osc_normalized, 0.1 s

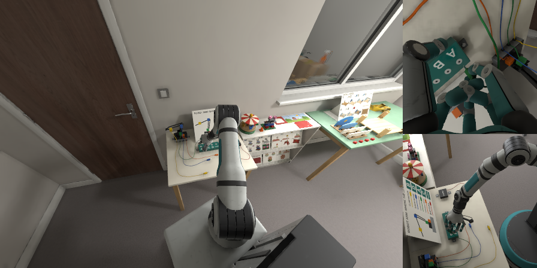R 670 -256 83, 52 21 -83, 84 -30 45, 52, tips 0 -70 146, 10 -6 147, -12 -18 92, -8 8 147, 14 5 119. Base. Camera 12 143 966, 60 -37 -71, -52 -86 0

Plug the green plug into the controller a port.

[0.002, 0.000, -0.004, 0.000, 0.000, 0.000, 0.53, 0.000, 0.000, 0.000, 0.000, 0.000, 0.000, 0.000, 0.000, 0.000, 0.000, 0.000, 0.000, 0.000, 0.000, 0.000, 0.000, 0.000, 0.000]
